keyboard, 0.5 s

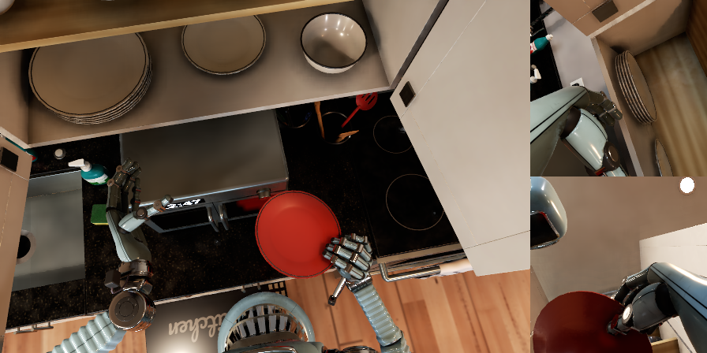R 144 874 112, -82 -37 43, 33 -93 -16, 0, tips 17 81 126, 25 97 129, 7 95 127, -12 95 122, -28 97 106. L -237 749 234, 63 -15 76, 70 -31 -65, 108, tips 16 -23 126, 25 -155 127, 6 -155 127, -11 -156 122, -28 -156 103. Camera 1310, 0 95 31, 100 0 0

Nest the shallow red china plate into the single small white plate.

R> a33 r93 w60 k1 e7 l1 thumb -1 -1 0 ring 0 -1 0
